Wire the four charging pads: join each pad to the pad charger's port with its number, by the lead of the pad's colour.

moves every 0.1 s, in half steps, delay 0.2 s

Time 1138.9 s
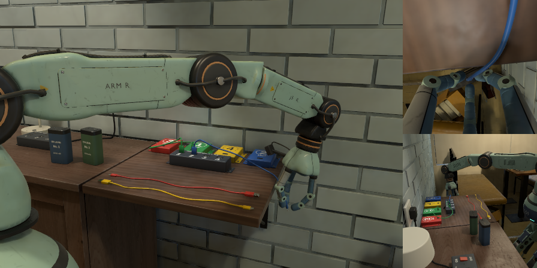C515 R557604456475597496584524548020t500483647i516509646m485509647e500521416

Rt500505500i496498500m505497500
Rt500499500i501500500m505497500
Rt500499500m505497500
Rt500504498i496497497m504498497
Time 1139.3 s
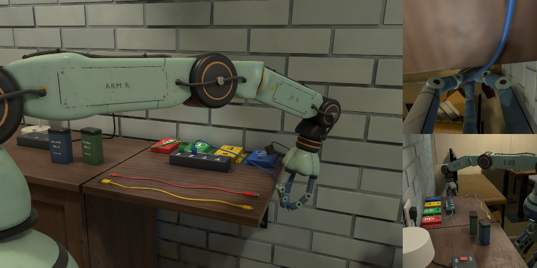C515 R557604456475597496584524548010t500488647i512508647m490506647e500521416

Rt500508497i491495496m506496495
Rt500507497i492495497m504498496
Ri495497498
hold
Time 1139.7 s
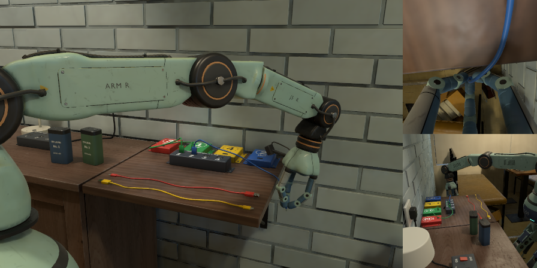C515 R557604456475597496584524548004t500489646i510507646m495503645e500521416

hold
hold
hold
hold
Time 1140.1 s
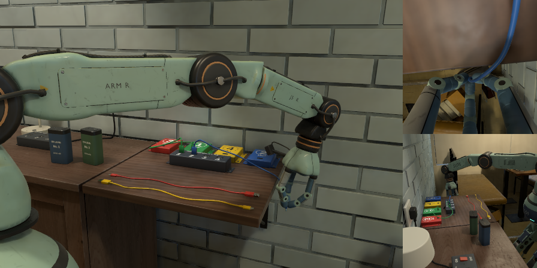C515 R557604456475597496584524548004t500489646i510508646m495503644e500521416

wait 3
R500500500501496498500t500502499i498498499m501499500
R498500499501494496500t500499500i499500500m501500500
R498500499499494494500t500498500i502501500m498501500
R498500499499492494500t500496500i504502500m496502500
R498502499499490492500
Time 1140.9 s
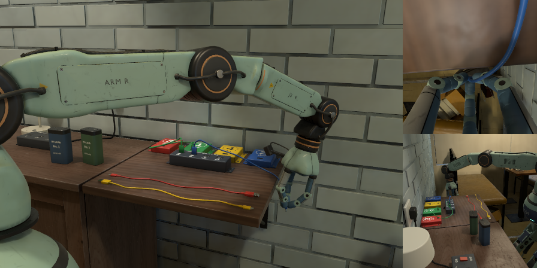C515 R557604456478597495583521551006t500488647i510508647m495503645e499517417

R498502499499490492500t500497500m496503500
R498502499500490493500i501499500m495503501
R500502497500490493500m495503501
R500502497499494494500t500499500m496502502
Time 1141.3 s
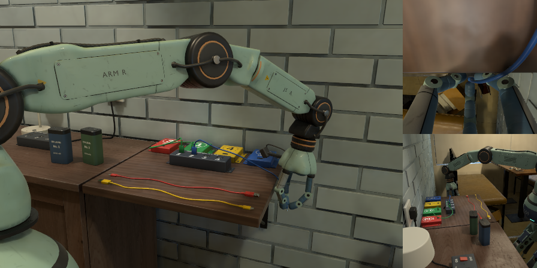C515 R557605455484598493580517557014t500484646i514510646m490506645e497511418

R500500500500496497500i501499500m497501501
hold
hold
hold
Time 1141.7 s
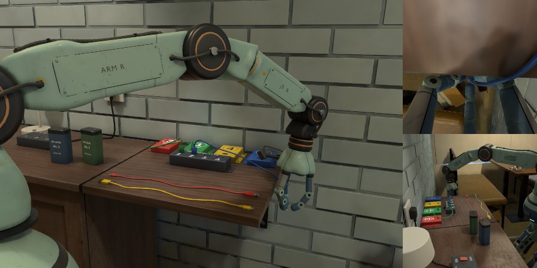C515 R557605455487599493578515560017t500483646i515508646m486508646e497508419

hold
hold
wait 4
R498498499
hold
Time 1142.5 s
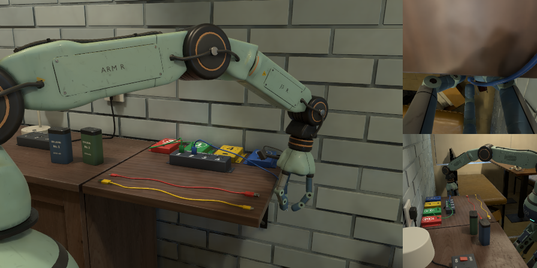C515 R557605455487599492578515560018t500483646i515508646m486508646e497508419

R500498500
hold
hold
Rt500504500i496498500m503498500
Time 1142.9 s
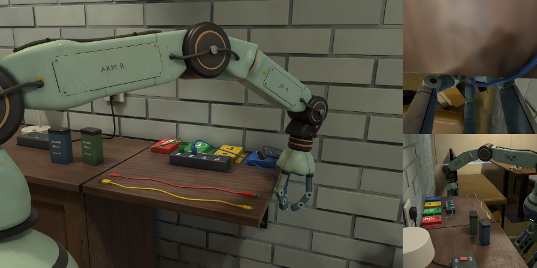C515 R557604455487599493578515560018t500483646i515508646m486508646e497508419

Rt500505500m504498500
Ri496498500
Rt500505500i496498500m504498500
Rt500505500i496498500m504498500
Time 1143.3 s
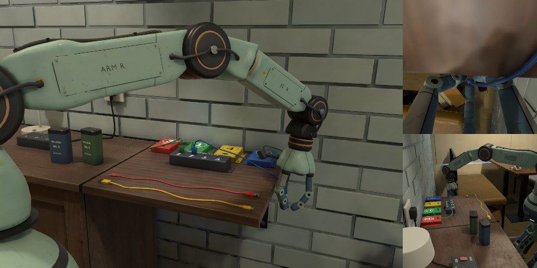C515 R557604455487599492578515560011t500487646i512507647m488507646e497508419

Rt500501500i495498500m499500500
Rt500501499i498499499m501499499
Rt500504498i495497497m506496497
Rt500507497i492496495m510494495
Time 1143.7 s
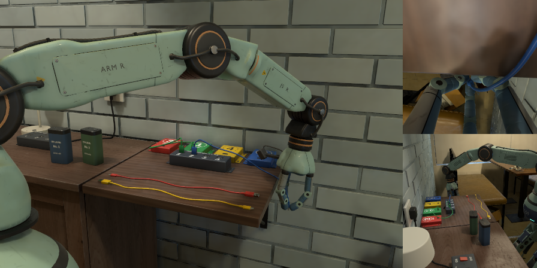C515 R557604455487599492578515560007t500489647i509505647m489507647e497508419

Rt500507497
Rm507495496
hold
Ri495497497
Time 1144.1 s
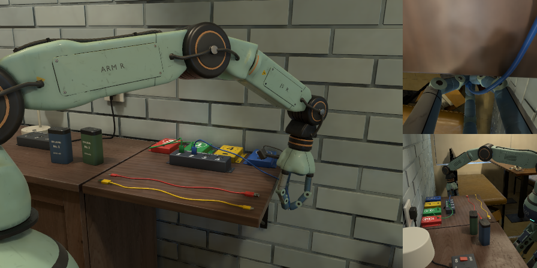C515 R557604455487599492578515560002t500491646i506504645m492506646e497508419

hold
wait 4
Rt500503498i497498498m504497498
Rt500501500i499500500m501500500
Rt500498500i502501500m498501500
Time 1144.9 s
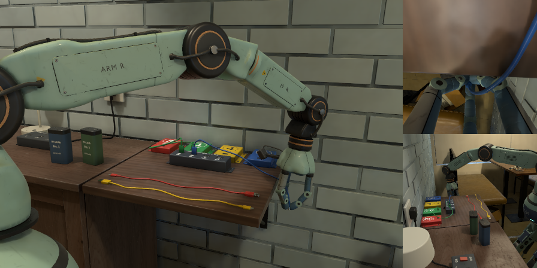C515 R557604455487599492578515560002t500491646i506504645m492506646e497508419

Rt500496500i504502500m496502500
Rt500493500i507504500m493503500
Rt500493500i507504501
Rm497501500
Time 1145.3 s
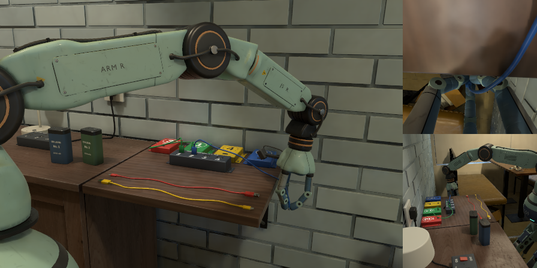C515 R557604455487599492578515560007t500488646i509505645m489507646e497508419

Rt500498500m499500500
hold
hold
hold
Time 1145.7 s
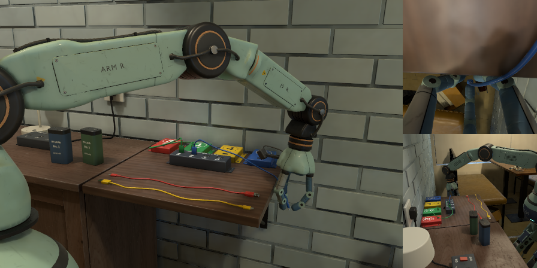C515 R557604455487599492578515560019t500482646i515508646m485509646e497508419

hold
hold
hold
R502490501
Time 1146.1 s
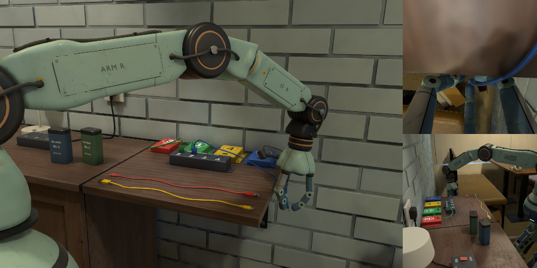C515 R557604455487599492578515560019t500482647i515508646m485509646e497508419

R502482501
R502476501
R503472502
R503470502
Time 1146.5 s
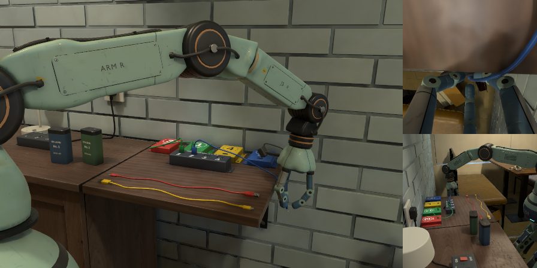C515 R557602455487599493578515560019t500482647i515508646m485509646e496506419

R504474501500498500500
R504480501500492500500
R503484502503486500500
R505488504506476502500
